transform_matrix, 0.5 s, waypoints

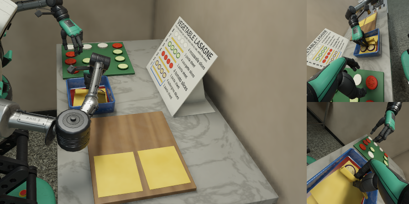R 446 68 42, 0 3 -100, -12 99 3, 0, tips 14 36 125, 25 46 124, 6 48 126, -10 42 57, -22 40 51. L 399 302 123, 1 -1 -100, -57 82 -1, 61, tips 15 -8 124, 24 -85 125, 6 -85 125, -10 -40 66, -21 -40 59. Base. Camera 317 -1045 771, 28 77 -57, 95 -30 6
right matrix: -0.992 -0.125 0.003 0.446 -0.124 0.992 0.032 0.068 -0.007 0.031 -0.999 0.042; gripper: 0.000; thumb: 0.014 0.036 0.125; index: 0.025 0.046 0.124; middle: 0.006 0.048 0.126; ring: -0.010 0.042 0.057; little: -0.022 0.040 0.051
left matrix: -0.822 -0.570 0.005 0.399 -0.570 0.822 -0.012 0.302 0.002 -0.013 -1.000 0.123; gripper: 0.061; thumb: 0.015 -0.008 0.124; index: 0.024 -0.085 0.125; middle: 0.006 -0.085 0.125; ring: -0.010 -0.040 0.066; little: -0.021 -0.040 0.059
base: 0.000 0.000 0.000

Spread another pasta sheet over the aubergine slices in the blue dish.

right matrix: -0.992 -0.124 -0.005 0.444 -0.124 0.992 0.028 0.066 0.001 0.028 -1.000 0.051; thumb: 0.019 0.069 0.111; index: 0.019 0.036 0.119; middle: 0.004 0.034 0.117; ring: -0.010 0.042 0.056; little: -0.021 0.041 0.051
left gripper: 0.062; little: -0.022 -0.040 0.058
